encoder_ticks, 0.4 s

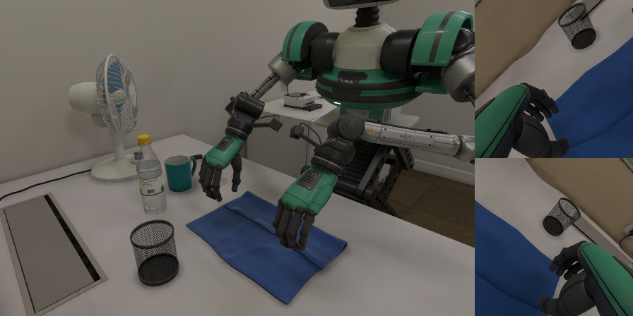R joints 52 27 -51 102 22 -83 49, 562 -66 83, 1 1 -100, 100 5 1, 42, tips 15 19 124, 21 76 125, 4 76 125, -12 76 122, -28 78 109. L joints 55 43 -54 105 36 -73 45, 567 150 79, -1 1 -100, -99 10 1, 42, tips 15 -18 124, 21 -75 125, 4 -75 125, -12 -76 122, -28 -77 109. Torso joints 215. Camera 957 419 441, -61 -68 -39, -73 68 -3
2637,2353,1471,3212,2300,1102,2602,42,15,19,124,21,76,125,4,76,125,-12,76,122,-28,78,109,2678,2540,1432,3239,2454,1217,2558,42,15,-18,124,21,-75,125,4,-75,125,-12,-76,122,-28,-77,109,215

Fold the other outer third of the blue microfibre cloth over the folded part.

2689,2276,1470,2991,2301,1220,2533,42,15,19,124,21,76,125,4,76,125,-12,76,122,-28,77,109,2724,2429,1420,3012,2449,1302,2471,42,15,-18,124,21,-76,125,4,-75,125,-12,-76,121,-27,-77,109,215
